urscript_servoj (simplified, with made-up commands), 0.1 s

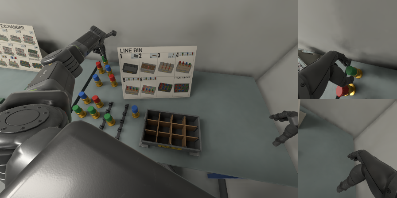R joints 63 78 -72 123 -127 61 -128, 426 -327 1026, 0 0 -100, 100 1 0, 96, tips 15 -12 123, 21 106 124, 4 106 125, -13 107 122, -28 104 102. L joints 63 51 -59 37 42 -59 56, 548 666 946, 0 0 -100, -44 -90 0, 41, tips 15 -19 125, 23 -75 125, 7 -75 126, -10 -40 66, -21 -39 59. Torso joints 396. Base. Head 28 56. Camera 54 34 1476, 49 26 -83, 47 -88 0
right: servoj([1.1081, 1.3613, -1.2529, 2.1385, -2.2145, 1.0608, -2.2362])
right: rq_move(0)
right: set_thumb([0.015, -0.012, 0.123])
right: set_index([0.021, 0.106, 0.124])
right: set_middle([0.004, 0.106, 0.125])
right: set_ring([-0.013, 0.107, 0.122])
right: set_little([-0.028, 0.104, 0.102])
left: servoj([1.1013, 0.8967, -1.0263, 0.6451, 0.7356, -1.0251, 0.9840])
left: rq_move(146)
left: set_thumb([0.015, -0.019, 0.125])
left: set_index([0.023, -0.075, 0.125])
left: set_middle([0.007, -0.075, 0.126])
left: set_ring([-0.010, -0.040, 0.066])
left: set_little([-0.021, -0.039, 0.059])
set_torso([0.396])
set_base([0.000, 0.000, 0.0000])
set_head([0.4881, 0.9764])

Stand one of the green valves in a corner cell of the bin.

left: servoj([1.0888, 0.8780, -1.0244, 0.6113, 0.7313, -0.9970, 0.9839])
left: set_ring([-0.010, -0.041, 0.065])
set_base([0.000, 0.000, -0.0002])
